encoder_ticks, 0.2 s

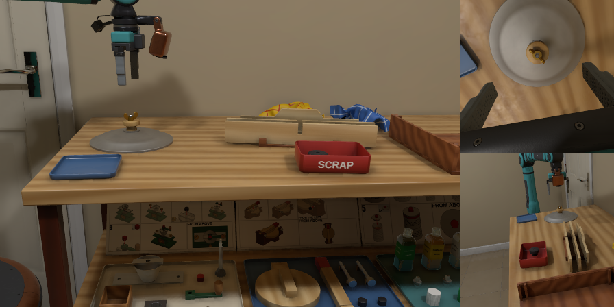R joints -24 -7 98 0 88 24, 546 212 179, 0 0 -100, 1 100 0, 110. Camera 885 -959 340, -5 95 -30, 100 6 1
1779,1974,3166,2048,3050,2324,110

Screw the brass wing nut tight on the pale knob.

1779,1976,3148,2048,3068,2324,110
